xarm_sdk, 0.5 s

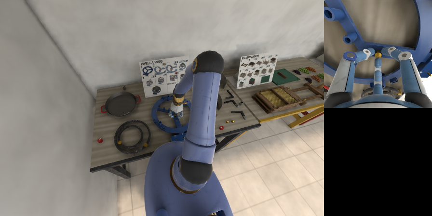R 458 -90 45, -1 0 -100, -93 37 0, 21, tips 0 -18 147, 17 9 147, -17 9 146. Base. Camera 11 133 807, 57 -15 -81, -25 -97 0
arm.set_servo_cartesian([458.3, -90.5, 45.4, 179.8, -0.2, -111.5])
arm.set_gripper_position(128)
arm.move_thumb(0.0, -18.1, 146.6)
arm.move_index(16.6, 9.1, 146.6)
arm.move_middle(-16.8, 9.2, 146.4)
base.move(0.0, 0.0, 0.0)

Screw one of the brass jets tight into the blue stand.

arm.set_servo_cartesian([458.4, -91.2, 45.2, 180.1, 0.2, -96.9])
arm.set_gripper_position(0)
arm.move_thumb(0.0, -12.7, 145.9)
arm.move_index(8.2, 5.0, 145.4)
arm.move_middle(-12.6, 7.5, 146.6)
